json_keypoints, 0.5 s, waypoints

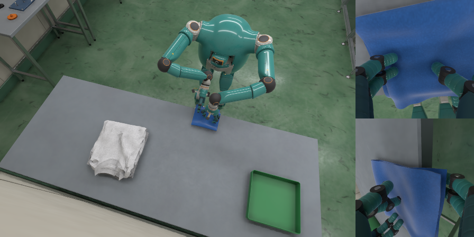R 476 -58 8, 71 0 -71, -71 0 -71, 64, tips 0 -41 145, 12 40 147, -12 40 147. L 534 26 20, 0 1 -100, -23 -97 -1, 50, tips 0 34 145, 12 -33 147, -12 -33 147. Base. Camera 1215 -7 1218, -45 -13 -88, -29 96 1
{"right": {"points": [391.2, -58.6, 92.6, 505.7, -58.0, 37.5, 446.1, -58.0, -22.0], "thumb": [0.0, -41.1, 145.5], "index": [11.5, 40.3, 146.6], "middle": [-11.5, 40.3, 146.7]}, "left": {"points": [533.3, 25.3, 139.5, 525.8, -8.1, 19.3, 541.9, 60.3, 19.8], "thumb": [0.0, 34.3, 144.9], "index": [11.5, -33.2, 146.7], "middle": [-11.5, -33.0, 146.9]}, "base": [0.0, 0.0, 0.000]}

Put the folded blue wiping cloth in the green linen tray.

{"right": {"points": [395.6, -59.8, 99.4, 505.8, -59.4, 39.1, 452.1, -59.7, -12.8], "thumb": [0.0, -37.1, 145.5], "index": [11.5, 36.9, 146.6], "middle": [-11.5, 37.0, 146.7]}, "left": {"points": [533.4, 25.6, 139.1, 526.0, -7.7, 18.9, 541.6, 60.6, 19.4], "thumb": [0.0, 34.5, 145.3], "index": [11.5, -32.2, 146.6], "middle": [-11.5, -34.0, 147.4]}, "base": [-0.2, 0.0, 0.000]}
